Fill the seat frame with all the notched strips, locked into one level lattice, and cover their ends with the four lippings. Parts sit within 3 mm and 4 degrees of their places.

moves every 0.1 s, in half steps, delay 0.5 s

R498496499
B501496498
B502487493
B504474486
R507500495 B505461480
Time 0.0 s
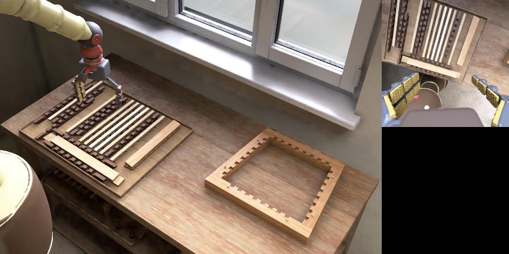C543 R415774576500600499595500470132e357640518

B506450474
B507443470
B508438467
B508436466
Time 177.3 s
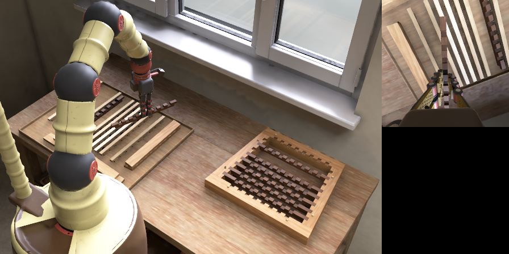C543 R452821615499600501449499586013e434676546

R602494467499524497500
R600494468498524499500
R596496470500524500500
R597494468501524498500
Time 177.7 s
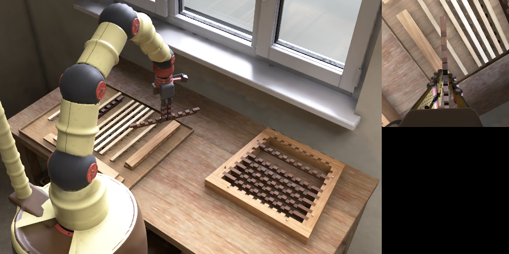C543 R473821608499600501465499594013e446675542

R597492464499522497500
R597490464499522497500
R599492465501524498500
R598494462500524500500
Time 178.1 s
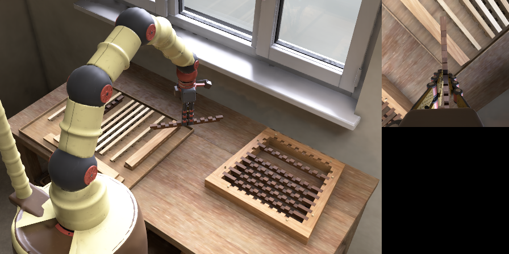C543 R494821602499600501482499598013e457676538

R598492462500524500500
R599492465499522497500
R600494468499522497500
R600498470501524498500
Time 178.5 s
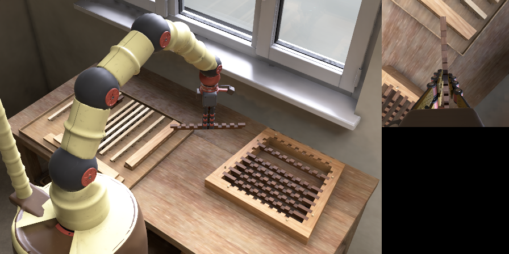C543 R514820595500600501498499600013e467679535

R603498470501524498500
R602494467501524498500
R603488465499524497500
R602492467499524497500
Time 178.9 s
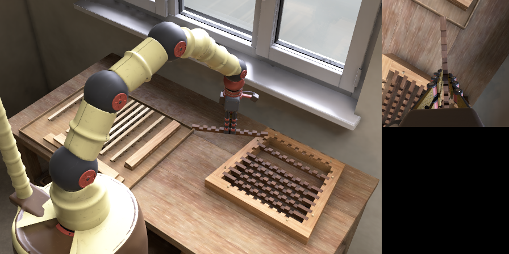C543 R535819588500600500516500599013e478683530

R601498469500522500500
R593498471500520500500
R585492473501520498500
R572490472500518496500
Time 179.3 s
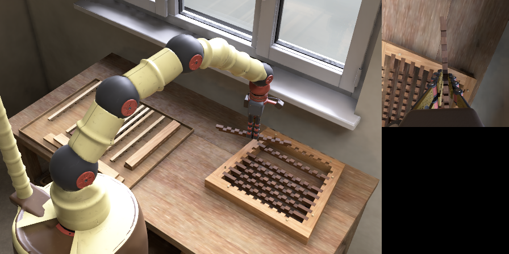C543 R558819582500600501533499594013e490690527

R563490472499516497500
R555500477499514497500
R549510482501514498500
R535526488
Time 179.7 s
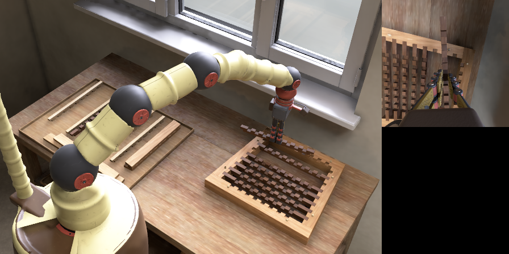C543 R579819575499600500548500588013e501702523

R518532492501504498500
R505532496
R498522499
R495514497
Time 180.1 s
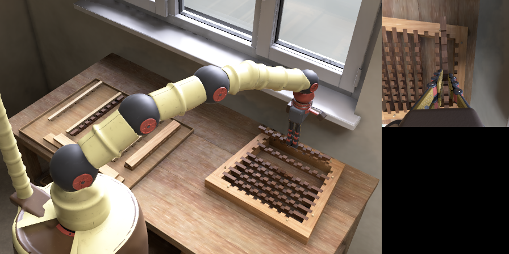C543 R593818571500600500558500582013e508712520

R495512497
hold
hold
hold
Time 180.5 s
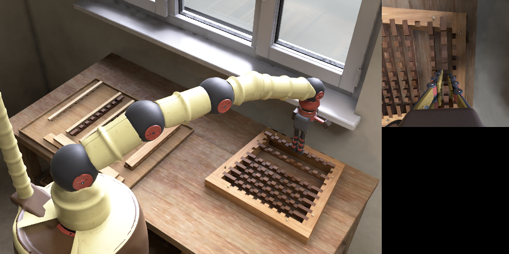C543 R597826569500600500560499580013e512721520

hold
R495496497
hold
hold
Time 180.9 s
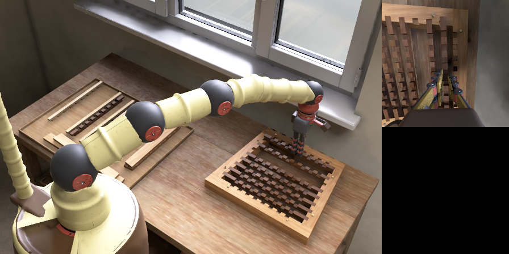C543 R597828569501600501560499580013e512724520

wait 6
R491494499
hold
hold
hold
R497496498
R495498497
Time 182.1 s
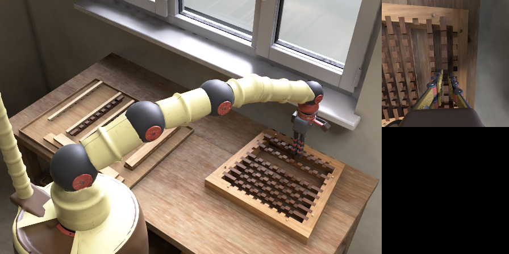C543 R597828569501600501560499580013e512723520

R495500497
R495502497
R497504498
R497504498
R494502499
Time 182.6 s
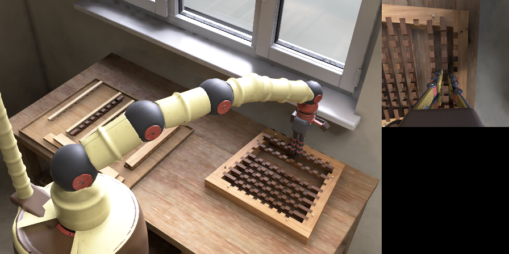C543 R596828569501600501560499580013e512723520

R494498499
hold
hold
hold
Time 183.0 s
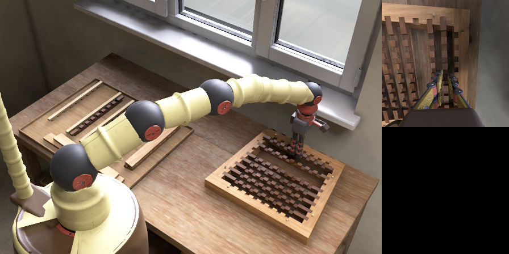C543 R596830569501600501560499580013e512723520

R497496498
hold
hold
hold
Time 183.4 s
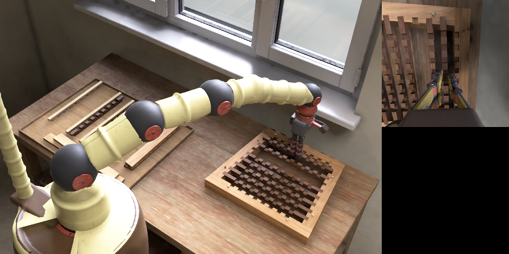C543 R596830569501600501560499580013e512724520

R497498498
R497500498
R495502497
R496502500
R496502500
hold
R497498498
hold
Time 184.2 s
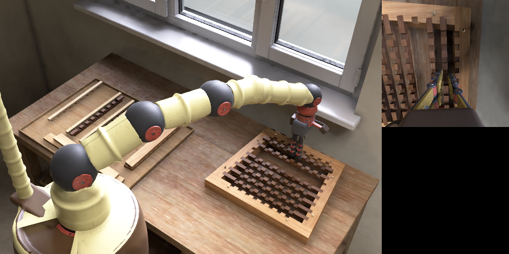C543 R596831569501600500560499580013e512724520

hold
hold
hold
R497496498
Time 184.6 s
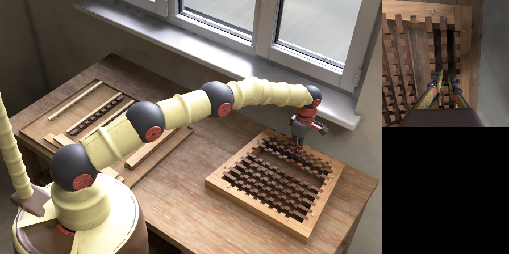C543 R596833569501600501560499580013e512725520

R497498498
R497502498
R494502499
R494500499
R494498499
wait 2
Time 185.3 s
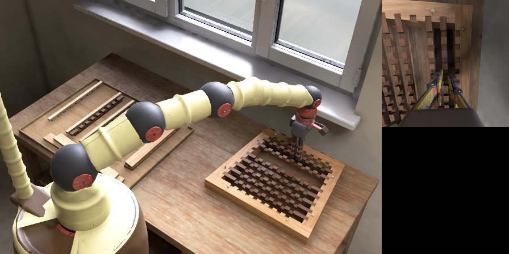C543 R596833569501600501560499580013e512726520

hold
hold
hold
R497496498500500500514
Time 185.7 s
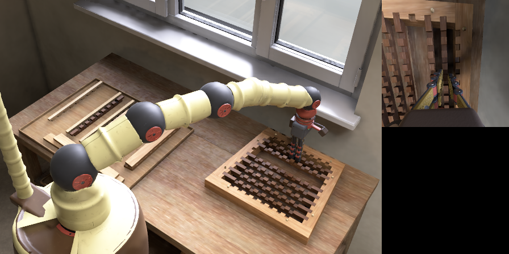C543 R596834569501600500560499580013e512726520

R497496498500500500507
hold
hold
hold
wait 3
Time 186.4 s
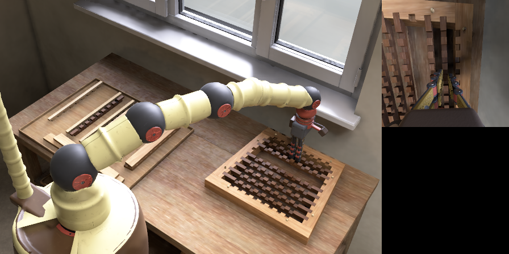C543 R596834569501600500560499580013e512726520

hold
hold
R496490500
R496484500
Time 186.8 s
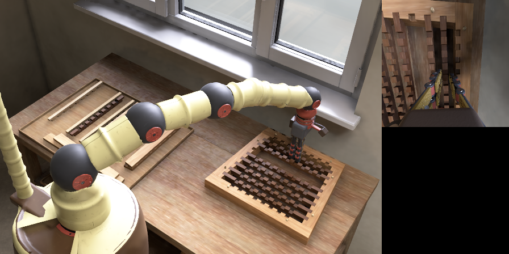C543 R596834569501600500560499580020e512726520

R497474498
R498468496
R497468498
R494474499
R494482499
R497486498
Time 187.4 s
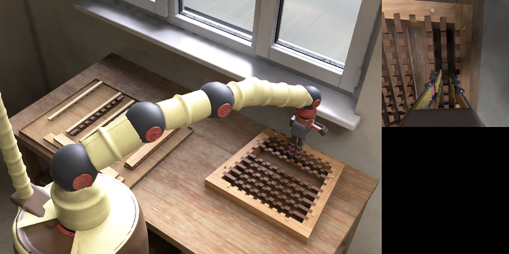C543 R596833569501600500560499580020e512726520

hold
hold
hold
R487492499500500500480
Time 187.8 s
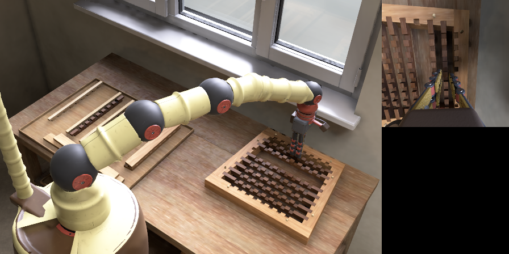C543 R596828569501600500560499580020e512722520

R475488499500498500500
R461482503500494500500
R449480505500490500500
R431476506500488500500
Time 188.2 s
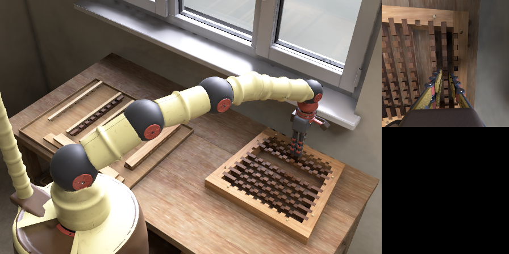C543 R596827569501600500560499580020e511721519

R417474507500486500500
R405470508500484500500
R396472509499484502500
R394480515499482502500
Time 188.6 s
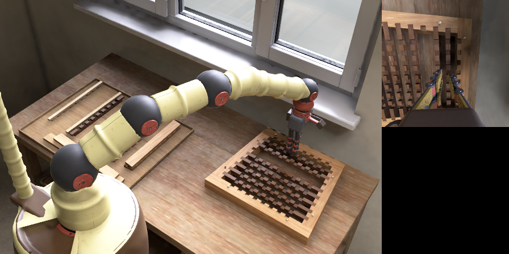C543 R591825569501600501558499581013e509715520

R394488524499478502500
R399498531499478502500
R400502537499478502500
R400500537499476502500
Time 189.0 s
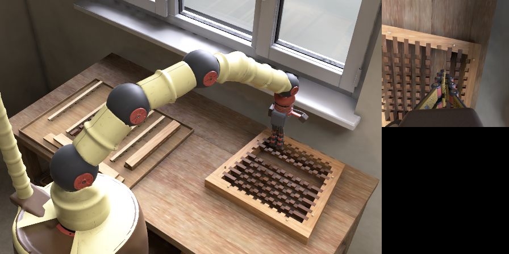C543 R573820571502600501549498587000e500698520

R399494534499476502500
R399492531499478502500
R400492530501478503500
R401496531502476501500
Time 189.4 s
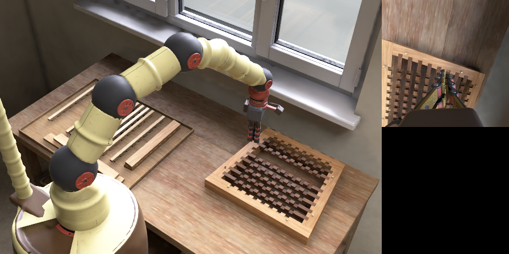C543 R552819576501600501535499594000e489686523

R402498533502476501500
R401500535499476502500
R403496536499478502500
R404496534499478502500
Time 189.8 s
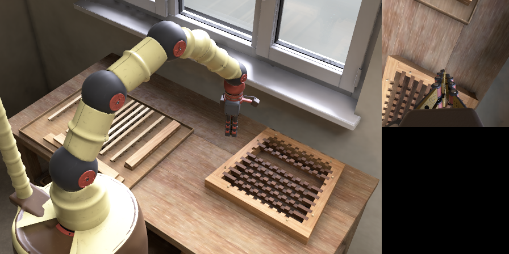C543 R531819583501600500519500598000e478680527

R405494535502478501500
R402494533502476501500
R400494532501476503500
R400498532501478503500
